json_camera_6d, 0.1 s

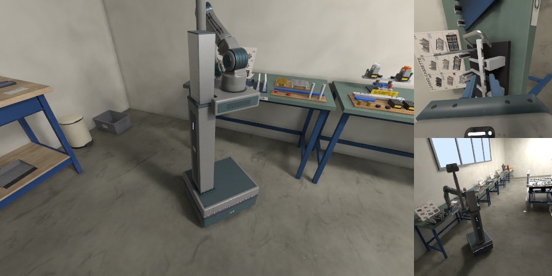R 135 -512 1594, 32 5 95, -23 97 2, 28. Base. Camera 569, 0 -82 -57
{"arm": {"position": [0.135, -0.512, 1.594], "rotation": [0.920, 0.220, -0.324, -0.225, 0.974, 0.023], "gripper": 0.028}, "base": [0.000, 0.000, 0.000]}

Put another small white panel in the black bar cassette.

{"arm": {"position": [0.140, -0.511, 1.608], "rotation": [0.920, 0.221, -0.324, -0.225, 0.974, 0.025], "gripper": 0.028}, "base": [0.000, 0.000, 0.000]}
